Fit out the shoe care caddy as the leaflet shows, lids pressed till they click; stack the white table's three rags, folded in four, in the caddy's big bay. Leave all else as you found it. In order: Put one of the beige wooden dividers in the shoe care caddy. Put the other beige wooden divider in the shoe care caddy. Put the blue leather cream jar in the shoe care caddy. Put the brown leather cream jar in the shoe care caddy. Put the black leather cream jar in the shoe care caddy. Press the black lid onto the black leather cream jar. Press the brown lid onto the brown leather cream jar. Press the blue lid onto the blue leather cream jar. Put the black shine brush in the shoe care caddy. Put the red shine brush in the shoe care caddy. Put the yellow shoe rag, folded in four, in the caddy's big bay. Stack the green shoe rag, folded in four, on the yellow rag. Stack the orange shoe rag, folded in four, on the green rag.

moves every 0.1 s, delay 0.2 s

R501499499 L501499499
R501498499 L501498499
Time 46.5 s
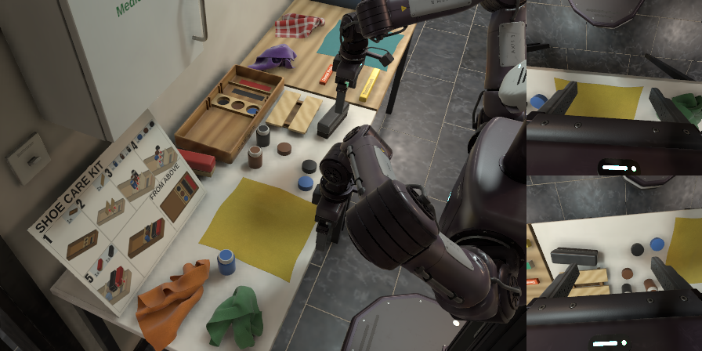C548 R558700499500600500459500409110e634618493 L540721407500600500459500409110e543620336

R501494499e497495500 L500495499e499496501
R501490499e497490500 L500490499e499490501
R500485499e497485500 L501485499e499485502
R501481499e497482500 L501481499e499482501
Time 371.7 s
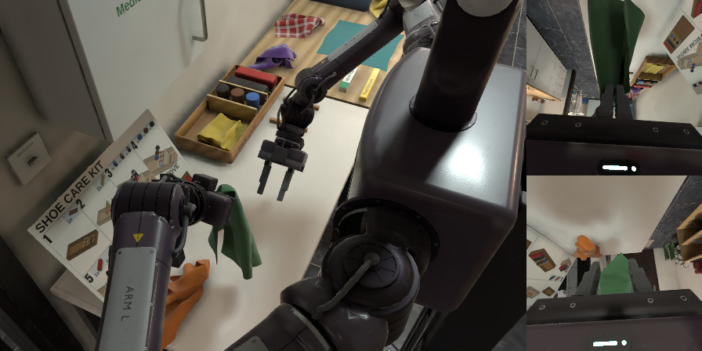C548 R506722431469564430591500459042e586626487 L483669386529571564409500541003e470618266

hold
hold
R500500499500500500503
hold
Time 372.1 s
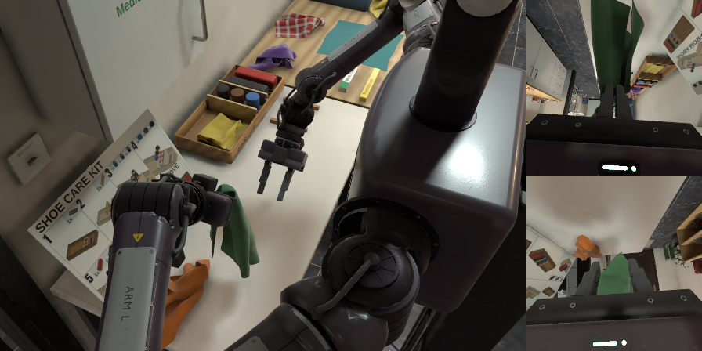C548 R506722431469564430591500459042e586626487 L483669386529571564409500541003e470618266

R501499499
R501499499500500500497
hold
hold
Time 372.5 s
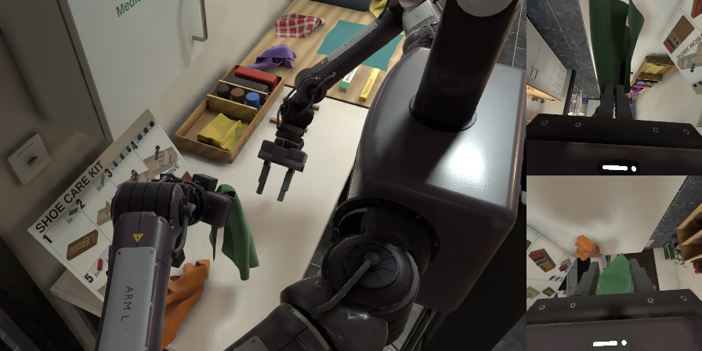C548 R505722431469564430591500459045e585626487 L483669386529571564409500541003e470618266

R501499499500500500497
hold
hold
hold
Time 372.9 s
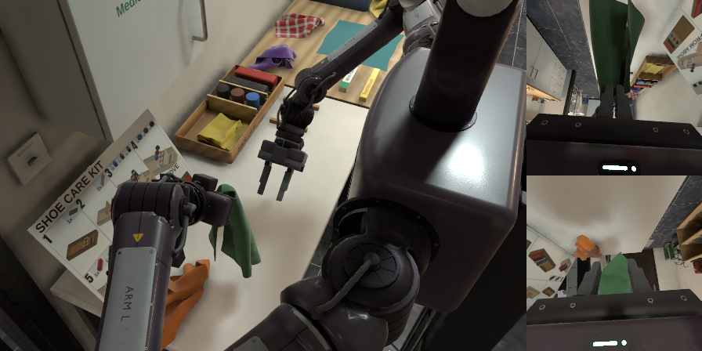C548 R505722430469564430591500459040e585626487 L483669386529571564409500541003e470618266

hold
hold
hold
hold
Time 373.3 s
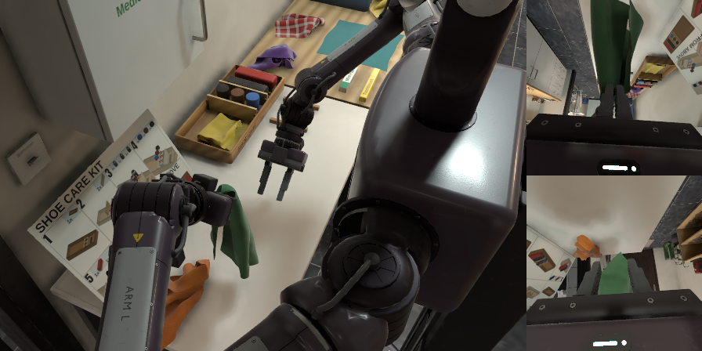C548 R505722430469564430591500459040e585626487 L483669386529571564409500541003e470618266

hold
hold
hold
hold
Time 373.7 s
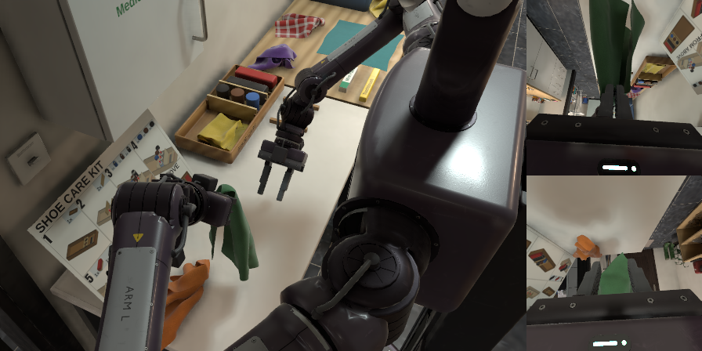C548 R505722430469564430591500459040e585626487 L483669386529571564409500541003e470618266

hold
hold
hold
hold
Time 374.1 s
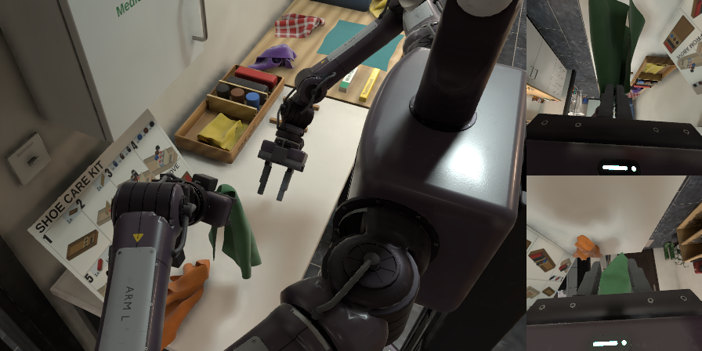C548 R505722430469564430591500459040e585626487 L483669386529571564409500541003e470618266

hold
hold
hold
hold
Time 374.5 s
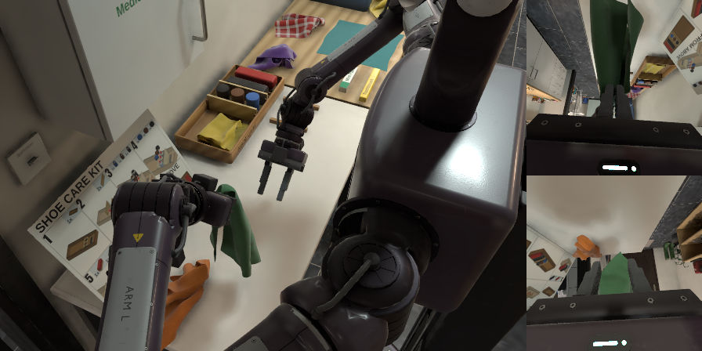C548 R505722430469564430591500459040e585626487 L483669386529571564409500541003e470618266

hold
hold
hold
hold
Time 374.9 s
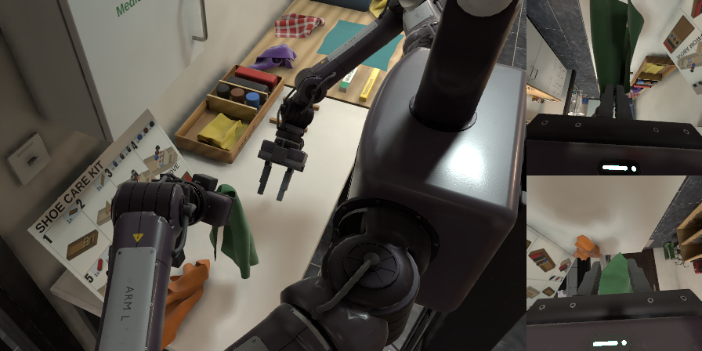C548 R505722430469564430591500459040e585626487 L483669386529571564409500541003e470618266

hold
hold
hold
hold
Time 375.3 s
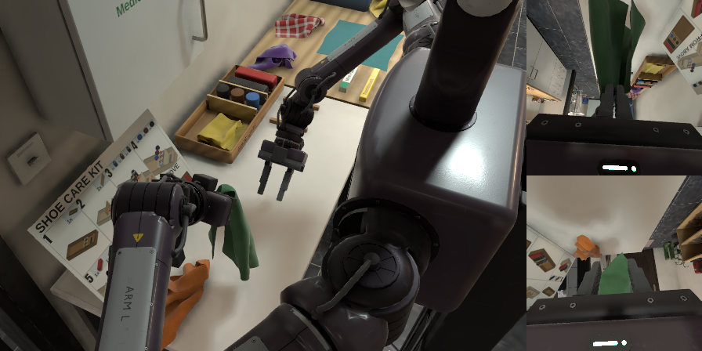C548 R505722430469564430591500459040e585626487 L483669386529571564409500541003e470618266

hold
hold
hold
hold
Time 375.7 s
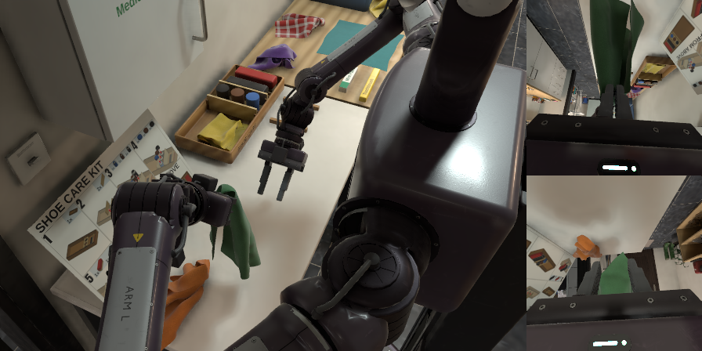C548 R505722430469564430591500459040e585626487 L483669386529571564409500541003e470618266

hold
hold
hold
hold
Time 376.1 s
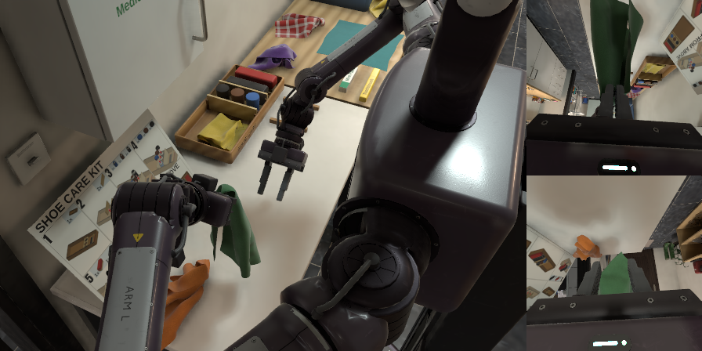C548 R505722430469564430591500459040e585626487 L483669386529571564409500541003e470618266

hold
hold
hold
hold
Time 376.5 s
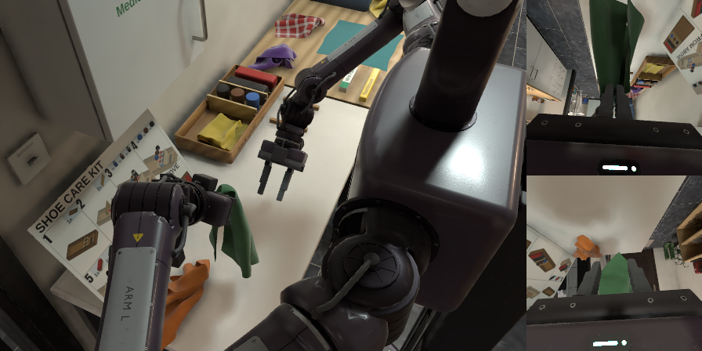C548 R505722430469564430591500459040e585626487 L483669386529571564409500541003e470618266

hold
hold
hold
hold
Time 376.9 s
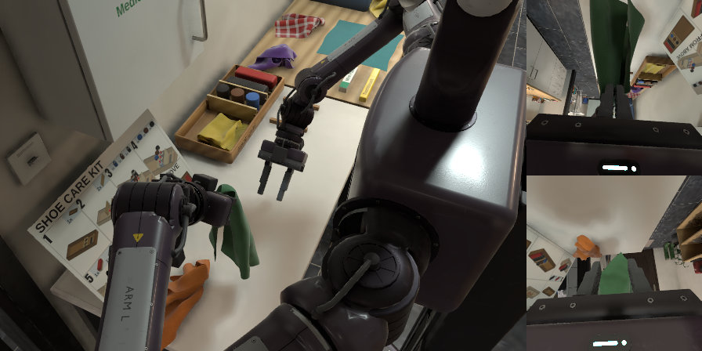C548 R505722430469564430591500459040e585626487 L483669386529571564409500541003e470618266

hold
hold
hold
hold
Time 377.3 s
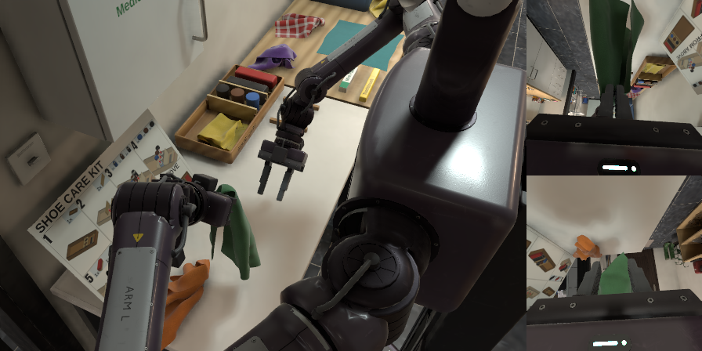C548 R505722430469564430591500459040e585626487 L483669386529571564409500541003e470618266

hold
hold
hold
hold
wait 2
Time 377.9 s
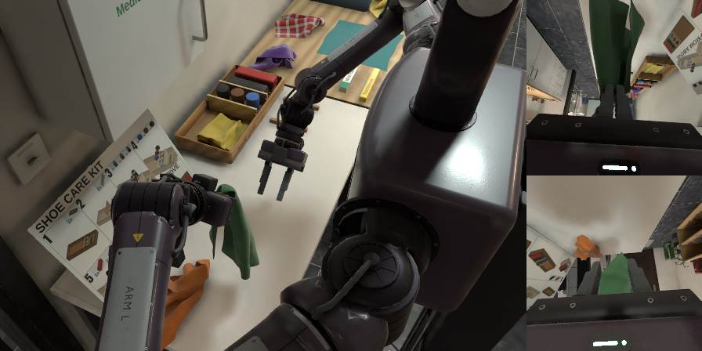C548 R505722430469564430591500459040e585626487 L483669386529571564409500541003e470618266

hold
hold
hold
hold
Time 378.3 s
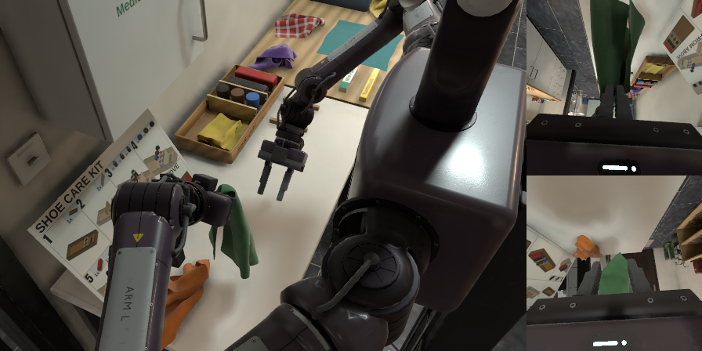C548 R505722430469564430591500459040e585626487 L483669386529571564409500541003e470618266

hold
hold
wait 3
L501499498501501499500
R499499499500500501500 L501498498
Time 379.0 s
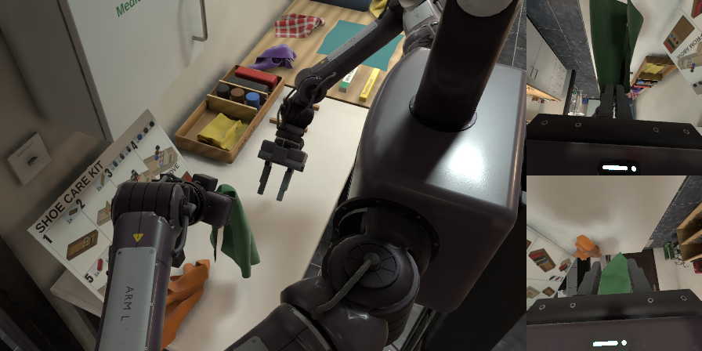C548 R505722430469564430591500459040e585626487 L483669386529571564409500541003e470618266

R497497498498500501500 L500495499501503500500e499495502
R494495496496500502503 L500491500501506500500
R490493495494500503500 L500488500501509499500
R488492494493500503500 L500487500501510499500
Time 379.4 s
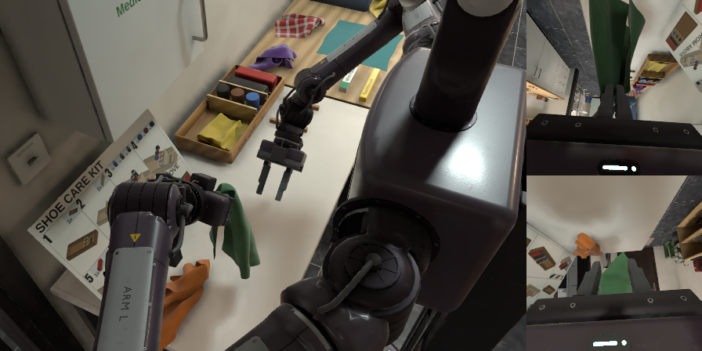C548 R504721430468562428591500459040e585626487 L483667386532570564410500544003e470617266

R487491494492500504500 L500486500501510499500
R486490493492500504497 L500486499501510499500
R486490494492500504500 L501485499502511499500
R486490493491500504500 L501485499502511499500
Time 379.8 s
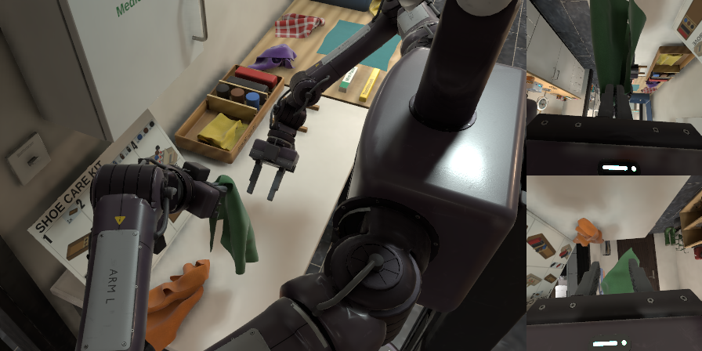C548 R498718428465552422591500459043e582628487 L482661386542569559418501557003e468615269

R487490493491500504500 L500486500501510499500
R487490494492500504500 L500486500501510498500
R487490494492500504496 L500486499502511498500
R487490494492500504500 L500486499502510499500
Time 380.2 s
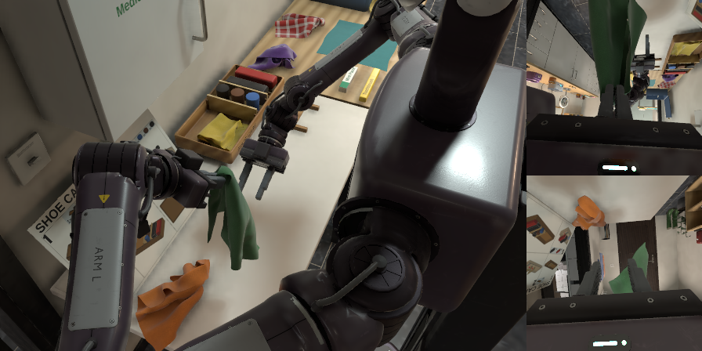C548 R492713425463539416591500459040e578631487 L482655386552567553428501570003e465612274

R490493495494500503500 L500488499501508499500
R493494496495500502500e491504499 L501490499501507499500
R497496498 L501494499501505500500
R499497499
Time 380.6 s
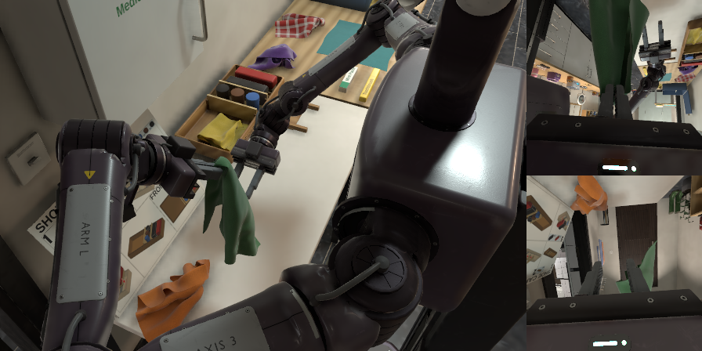C548 R486710423461528412591500459036e575634486 L481650386561564546439501579003e463609279

R500498499
hold
L501499499
hold
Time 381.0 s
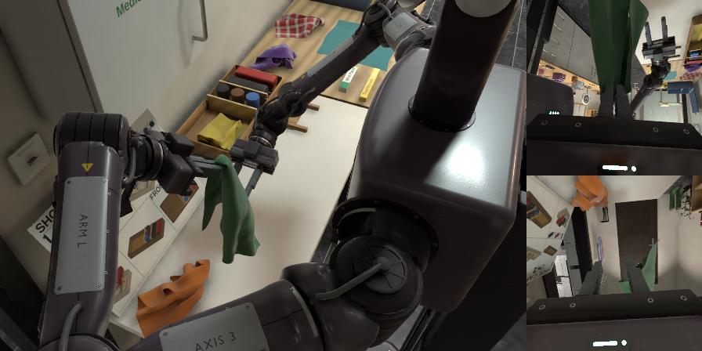C548 R486709423461526412591500459036e574634486 L481649387562564545441500581003e462609281

hold
hold
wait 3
L501499499501501500500
L501499499502503502500
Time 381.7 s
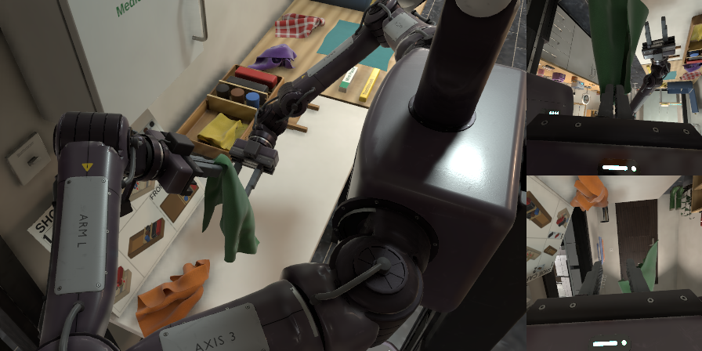C548 R486709423461526412591500459036e574634486 L481649387562564545441500581003e462609281

R501499499 L501500499506507505500
R503498500 L501500499510511508500e500494501
R504497501501500500500 L501499498514514510500
R505497501502500499500 L501499498518517512500
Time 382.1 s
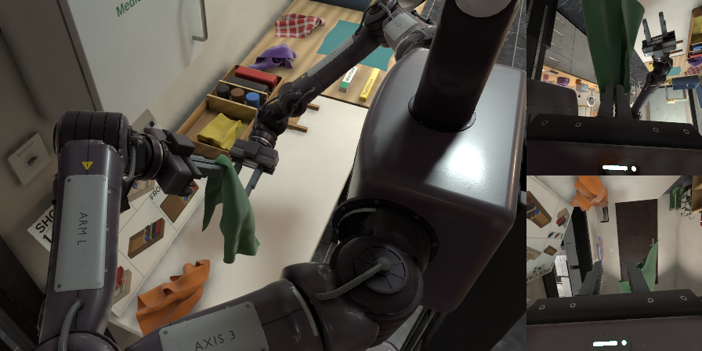C548 R486709423461526412591500459036e574634486 L481649387562564544448492585003e462608281

R505497501502500499500 L501500499519519513500
R505496500502500499500 L501500499518519513500
R505496500502500499500 L501499499518519513500
R505496501503500499500 L501499499519519513500
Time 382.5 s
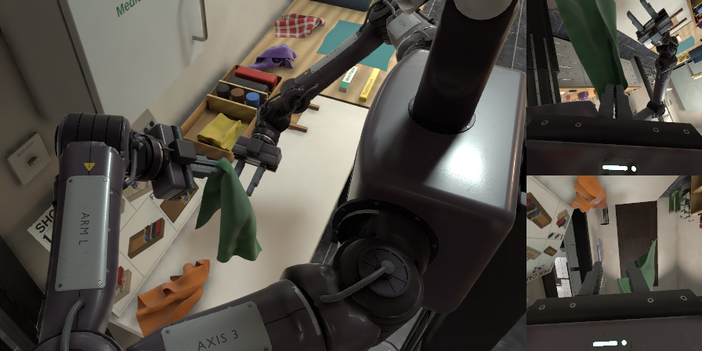C548 R488708424461529412591500459036e576633487 L481649387562564545476461589002e463606280

R506496501 L501500499519519514500
R506496501502500500500 L501499499519519514500e501491501
R506497501502500499500 L501499498518519513500
R505497501502500499500 L501499499519519513500
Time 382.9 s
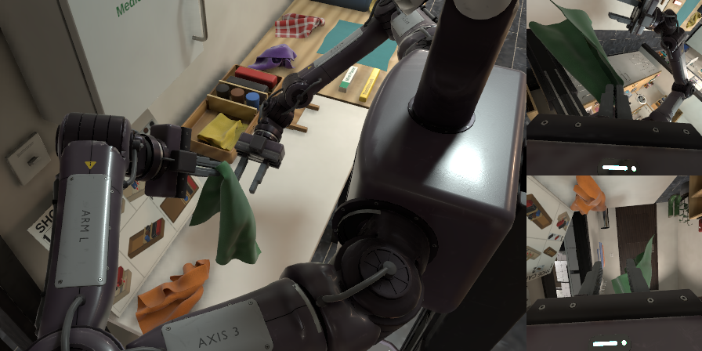C548 R490706424461532414591500459036e578631487 L481649387562564545512436576002e463604280

R505497501502500499500 L501500499519519513500
R505496501502500499500 L501500499518519513500
R505496501503500499500 L501499499518519513500
R505496501 L501499499519519514500
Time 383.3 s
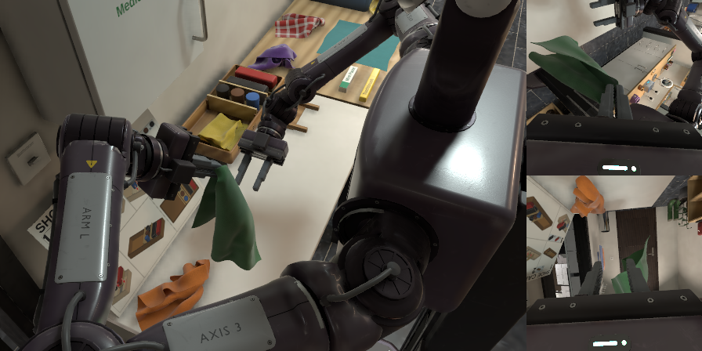C548 R492705425462535415591500459036e581628487 L481649387563564544545424547002e464601280

R506496500502500499500 L501499498519519514500
R506496501502500499500 L501499498519519513500
R505496501502500499500 L501500499519519513500
R505496501502500499500 L500500499518518513500
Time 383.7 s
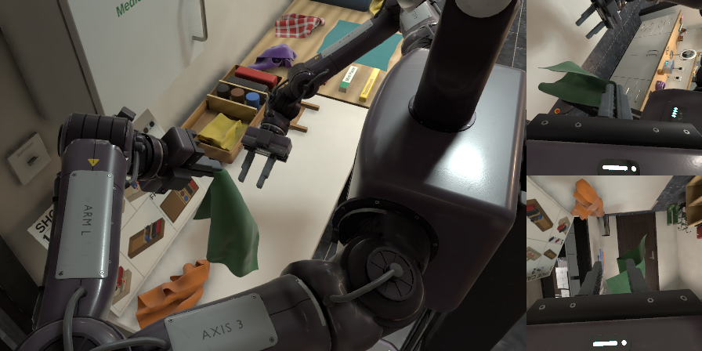C548 R494704426462539416591500459036e583626487 L481648386562564544569428508002e464599279

R505496501503500499500 L501500499518519513500
R505496500 L501499499519519513500
R505496500502499499500 L501499499519519513500e502491502
R506497501502500499500 L501499499519519513500
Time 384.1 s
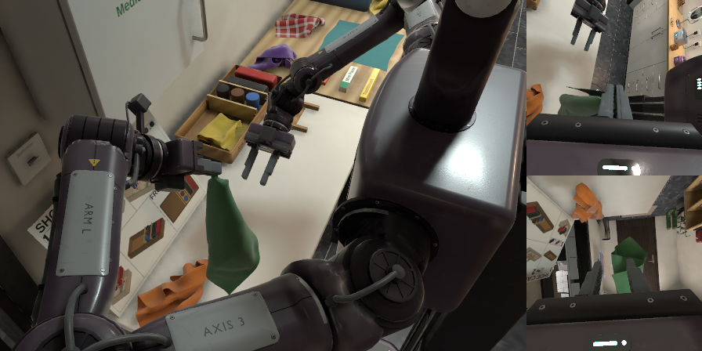C548 R496702427463542418591500459036e586625487 L481649387563564544578447467002e465597279

R505496501502500499500 L501499498519519514500
R505497500502500499500 L501500498518518513500
R504497500502500500500 L501500499515516511500
R503498500 L501499499512513509500
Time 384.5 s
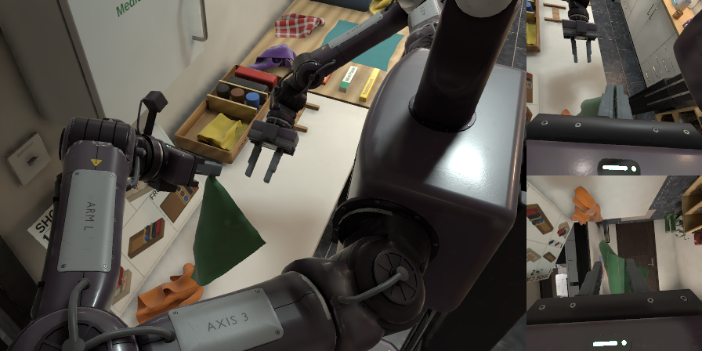C548 R498701428464545419591500459036e589623487 L481648387562564545571477434002e466594279

L501499499508508506500
R501499499 L501500499504504503500
hold
hold
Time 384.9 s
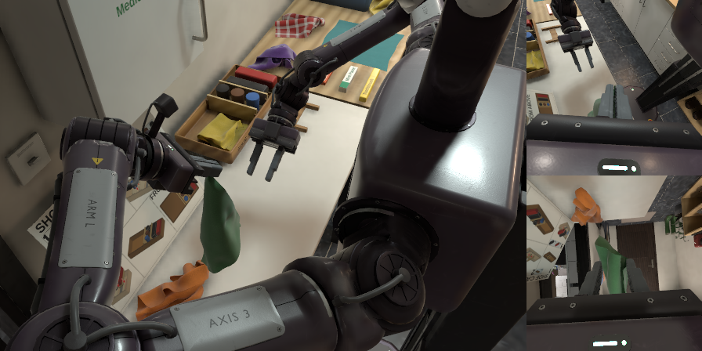C548 R499700428464546419591500459036e590623487 L481649387562564545561496421002e467593279

hold
hold
hold
hold
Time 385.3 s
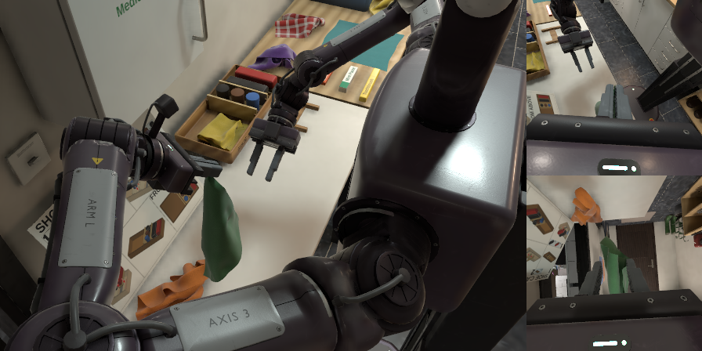C548 R499700428464546419591500459036e590623487 L481649387562564544560497420002e466593279

hold
hold
hold
hold
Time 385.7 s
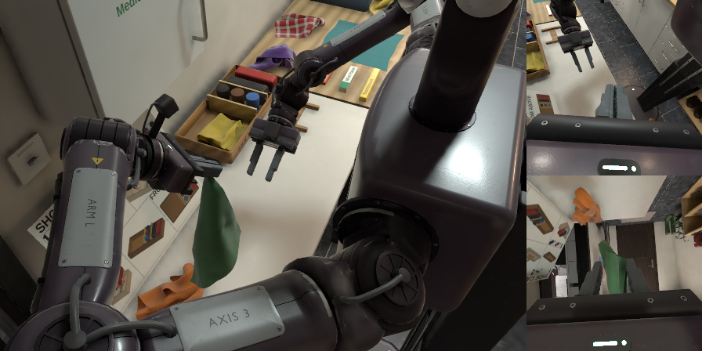C548 R499700428464546419591500459036e590623487 L481649387562564544560497420002e466593279

hold
hold
hold
hold
